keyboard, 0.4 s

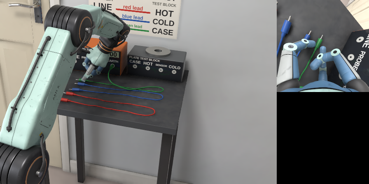R -187 545 1149, -51 85 11, 11 -6 99, 19, tips 0 -30 140, -18 -10 95, -1 1 142. Camera 1366, 3 47 88, 100 -6 0

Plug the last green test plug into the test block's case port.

> f12 thumb 0 0 -1
